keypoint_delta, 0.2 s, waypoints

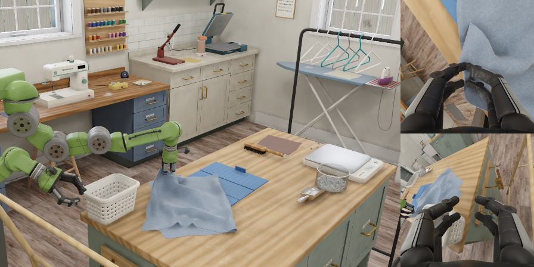R -403 840 1491, 85 53 -1, -31 48 -82, 28, tips 19 -22 146, 18 22 147, -18 22 147, -18 -22 147. L -106 950 1957, -6 93 36, 18 37 -91, 0, tips 18 2 146, 18 -6 147, -18 -11 143, -18 4 142. Camera 1924, 2 36 93, 100 -5 0

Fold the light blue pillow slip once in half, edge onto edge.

R500500500502498504499502496t500500500i500500500m500500500r500500500 L507508498483494514484491513t500468477i500546461m500536476r500467476
